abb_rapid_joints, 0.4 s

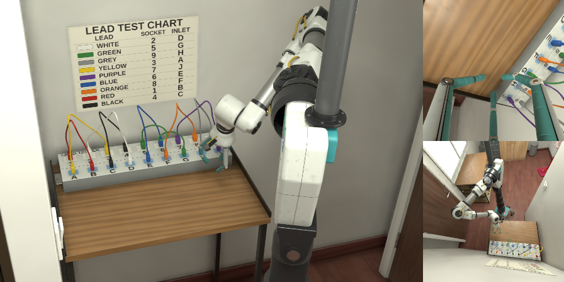R joints 59 103 -116 138 24 -62 125, 251 -527 930, 15 -33 -93, 43 -83 36, 44, tips 0 -29 200, 24 14 200, -24 14 199. Torso joints 519. Base. Camera 100 1110 2116, 9 -83 -56, -99 -12 3
MoveAbsJ [59.2,102.9,-115.6,138.4,23.9,-62.4,125.0], vmax, fine, tool0;
g_MoveTo 43.8;
Set_thumb [0.0,-28.8,199.7];
Set_index [24.5,13.9,199.6];
Set_middle [-24.3,13.7,199.3];
Set_torso [518.6];
Set_base [0.0,0.0,0.0];

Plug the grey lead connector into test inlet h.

MoveAbsJ [59.0,104.3,-114.0,141.2,28.4,-62.3,122.7], vmax, fine, tool0;
g_MoveTo 44.2;
Set_thumb [0.0,-28.9,199.6];
Set_index [24.2,13.3,199.7];
Set_middle [-24.1,13.1,199.3];
Set_base [0.0,-0.1,0.0];
